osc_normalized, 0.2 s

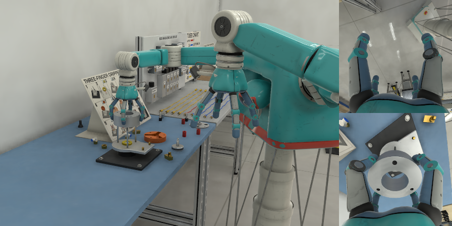R 534 -191 158, 0 0 -100, 27 96 0, 93, tips 0 -54 123, 52 0 123, 0 53 123, -55 0 123. L 339 366 304, 0 0 -100, 0 -100 0, 126, tips 0 73 123, 73 0 123, 0 -73 123, -73 0 123. Base. Camera 598 1110 536, -17 -95 -26, -99 16 3

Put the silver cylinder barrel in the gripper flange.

[0.000, 0.001, -0.030, 0.000, 0.000, 0.000, -0.25, 0.000, 0.000, 0.000, 0.000, 0.000, 0.000, 0.000, 0.000, 0.000, 0.000, 0.000, 0.000, 0.000, 0.000, 0.000, 0.000, 0.000, 0.000, -1.00, 0.000, 0.000, 0.000, 0.000, 0.000, 0.000, 0.000, 0.000, 0.000, 0.000, 0.000, 0.000, 0.000, 0.000, 0.000]
